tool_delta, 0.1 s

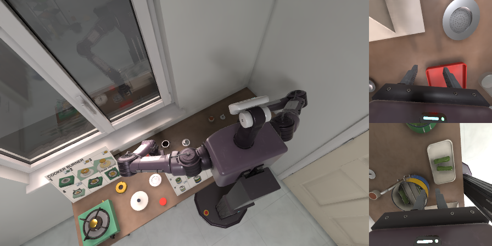R 295 1184 562, -1 100 3, 35 3 -94, 25. L -298 1277 443, 0 100 0, -97 0 -24, 66. Base. Camera 2118, -7 85 51, 100 8 0

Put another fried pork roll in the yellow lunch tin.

R525535528497500505540 L500500500 B500500500
